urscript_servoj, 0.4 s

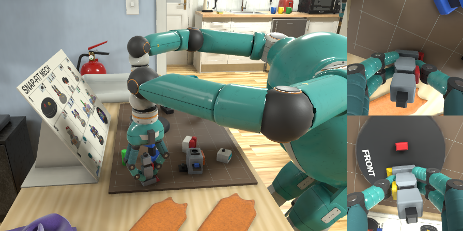R joints 118 37 -75 67 -82 90 122, 591 -16 886, -4 7 -100, -42 90 8, 18, tips 0 -17 145, 12 17 146, -12 18 146. L joints 104 75 -70 91 -85 89 -114, 560 292 869, 0 0 -100, -91 -43 0, 18, tips 0 18 144, 12 -16 146, -12 -16 146. Torso joints 377. Base. Camera 512 914 1302, -2 -91 -41, -100 2 1
servoj([2.0591, 0.6377, -1.3150, 1.1677, -1.4227, 1.5642, 2.1214]) # right
rq_move(219) # right
set_thumb([0.000, -0.017, 0.145]) # right
set_index([0.012, 0.017, 0.146]) # right
set_middle([-0.012, 0.018, 0.146]) # right
servoj([1.8124, 1.3055, -1.2284, 1.5931, -1.4749, 1.5589, -1.9928]) # left
rq_move(219) # left
set_thumb([0.000, 0.018, 0.144]) # left
set_index([0.012, -0.016, 0.146]) # left
set_middle([-0.012, -0.016, 0.146]) # left
set_torso([0.377])
set_base([0.000, 0.000, 0.0000])

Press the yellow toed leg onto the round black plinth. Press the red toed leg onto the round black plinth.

servoj([2.0585, 0.6377, -1.3125, 1.1652, -1.4187, 1.5651, 2.1197]) # right
rq_move(187) # right
set_thumb([0.000, -0.027, 0.145]) # right
set_index([0.012, 0.027, 0.147]) # right
set_middle([-0.012, 0.027, 0.147]) # right
rq_move(250) # left
set_thumb([0.000, -0.008, 0.132]) # left
set_index([0.012, 0.007, 0.135]) # left
set_middle([-0.012, 0.008, 0.134]) # left
